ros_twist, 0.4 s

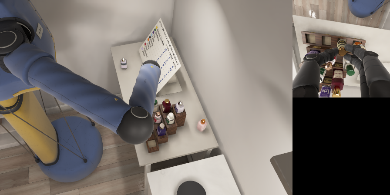R 583 -295 145, -1 -1 -100, -8 100 -1, 15, tips 0 -19 176, 15 19 178, -15 18 177. Base. Camera 384 -1057 1456, 14 54 -83, 97 -25 1

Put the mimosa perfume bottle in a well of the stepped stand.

twist: {linear: {x: 0.007, y: 0.000, z: -0.038}, angular: {x: 0.00, y: 0.00, z: 0.00}}
gripper: {position: 0.000}
thumb: {thumb_x: 0.000, thumb_y: 0.000, thumb_z: 0.000}
index: {index_x: 0.000, index_y: 0.000, index_z: 0.000}
middle: {middle_x: 0.000, middle_y: 0.000, middle_z: 0.000}
cmd_vel: {linear: {x: 0.000, y: 0.000}, angular: {z: 0.000}}
